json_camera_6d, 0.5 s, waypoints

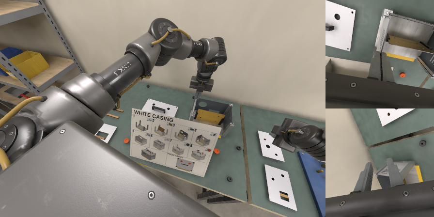R 489 96 534, 33 1 94, -36 92 11, 29. L 201 -68 713, 0 63 77, 96 22 -19, 1. Base. Camera 732, 0 -63 -78
{"right": {"position": [0.489, 0.096, 0.534], "rotation": [0.872, 0.381, -0.309, -0.363, 0.925, 0.114], "gripper": 0.029}, "left": {"position": [0.201, -0.068, 0.713], "rotation": [0.290, -0.740, 0.606, 0.957, 0.224, -0.185], "gripper": 0.001}, "base": [0.000, 0.000, 0.000]}

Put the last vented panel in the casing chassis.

{"right": {"position": [0.489, 0.096, 0.534], "rotation": [0.872, 0.381, -0.309, -0.363, 0.925, 0.114], "gripper": 0.029}, "left": {"position": [0.201, -0.023, 0.769], "rotation": [0.291, -0.739, 0.608, 0.957, 0.224, -0.186], "gripper": 0.000}, "base": [0.000, 0.000, 0.000]}
